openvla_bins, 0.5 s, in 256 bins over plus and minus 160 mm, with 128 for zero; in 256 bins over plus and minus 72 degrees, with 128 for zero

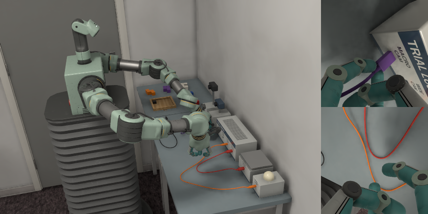R 178 198 1537, 14 57 81, -11 82 -56, 31, tips 0 28 102, 18 10 147, -18 10 147. L 279 134 1857, 57 69 44, 80 -59 -12, 14, tips 0 -28 100, 9 -1 145, -8 0 144. Base. Camera 1033, -7 -89 -46

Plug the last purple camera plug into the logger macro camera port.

128 128 128 128 128 128 55 128 128 128 128 128 128 128 128 128 128 128 128 128 128 128 60 128 128 130 148 120 133 107 118 134 128 128 128
